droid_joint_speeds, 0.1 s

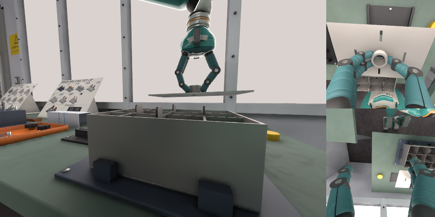R joints 5 134 68 109 -38 104 152, 318 -215 294, 0 0 -100, 0 100 0, 126, tips 0 -75 146, 12 74 147, -12 74 147. L joints 145 40 -95 83 -60 85 -29, 504 -12 151, 1 1 -100, -13 -99 -1, 25, tips 0 21 145, 12 -23 147, -12 -20 146. Torso joints 378. Base. Head 11 4. Camera 185 18 116, 98 19 -8, 19 -98 0

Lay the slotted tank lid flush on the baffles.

[0.01, 0.01, 0.01, -0.02, 0.01, 0.02, 0.00, 0.00, 0.000, 0.000, 0.000, 0.000, 0.000, 0.000, 0.000, 0.000, 0.000, 0.20, 0.48, 0.00, 1.01, 0.07, -0.20, 0.49, 0.91, 0.000, 0.000, 0.000, 0.000, 0.000, 0.000, 0.000, 0.000, 0.000, -0.006, 0.000, 0.000, 0.00, 0.00, 0.00]
